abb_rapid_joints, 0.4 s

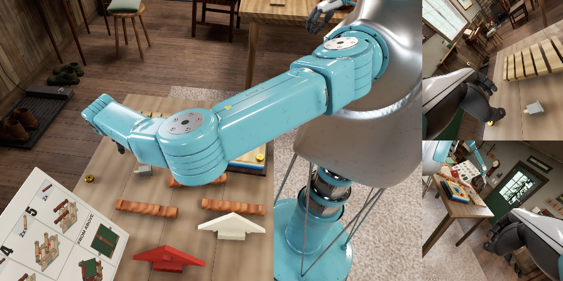R joints -34 64 39 103 123 -70 -73, 340 -414 203, 17 30 -94, 47 81 34, 12, tips 16 33 125, 21 60 126, 4 60 125. L joints 75 73 -88 81 104 -38 -26, 512 455 137, -1 0 -100, -91 42 0, 42, tips 15 -18 124, 24 -76 125, 6 -76 125. Torso joints 358. Base. Camera -50 744 748, 43 -55 -72, -78 -62 1
T_ROB_R: MoveAbsJ [-33.7,63.6,39.1,103.4,123.0,-69.7,-73.0], vmax, fine, tool0;
T_ROB_R: g_MoveTo 11.8;
T_ROB_R: Set_thumb [15.5,33.4,124.7];
T_ROB_R: Set_index [21.1,60.4,125.9];
T_ROB_R: Set_middle [3.8,60.0,125.5];
T_ROB_L: MoveAbsJ [75.4,73.5,-88.4,81.2,103.5,-37.6,-26.4], vmax, fine, tool0;
T_ROB_L: g_MoveTo 42.2;
T_ROB_L: Set_thumb [15.4,-18.5,124.0];
T_ROB_L: Set_index [24.0,-75.6,125.1];
T_ROB_L: Set_middle [6.3,-75.6,125.2];
Set_torso [357.8];
Set_base [0.0,0.0,0.0];

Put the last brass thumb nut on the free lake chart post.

T_ROB_R: MoveAbsJ [-33.7,63.7,39.1,103.4,123.0,-69.7,-72.9], vmax, fine, tool0;
T_ROB_R: g_MoveTo 11.2;
T_ROB_R: Set_thumb [15.7,33.9,124.2];
T_ROB_R: Set_index [21.1,60.8,125.8];
T_ROB_R: Set_middle [4.1,60.0,125.7];
T_ROB_L: MoveAbsJ [76.7,68.8,-92.3,78.6,63.3,-37.6,38.9], vmax, fine, tool0;
T_ROB_L: g_MoveTo 41.9;
T_ROB_L: Set_thumb [15.5,-18.8,124.0];
T_ROB_L: Set_index [24.0,-75.8,125.1];
T_ROB_L: Set_middle [6.3,-75.7,125.2];
Set_base [0.0,-0.1,0.0];
